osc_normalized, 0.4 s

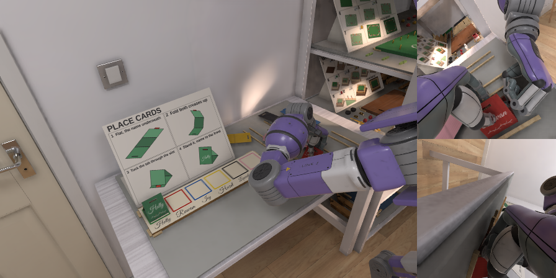R 394 -20 820, 92 15 -36, -19 98 -7, 0, tips 22 44 80, 19 40 121, 6 44 74, -10 40 66. L 421 -20 855, 0 5 -100, 0 100 5, 17, tips 15 -31 125, 21 -63 125, 4 -63 125, -12 -64 121. Base. Camera -77 703 1531, 71 -40 -58, -54 -84 -9

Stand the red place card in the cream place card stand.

[0.000, 0.000, 0.000, 0.000, 0.000, 0.000, 1.00, 0.000, 0.000, 0.000, 0.000, 0.000, 0.000, 0.000, 0.000, 0.000, 0.000, 0.000, 0.000, 0.002, -0.007, 0.001, 0.000, 0.000, 0.000, 0.99, 0.009, -0.030, -0.010, 0.000, 0.021, -0.009, 0.000, 0.010, -0.003, 0.000, 0.035, 0.000, 0.000, 0.000, 0.000]
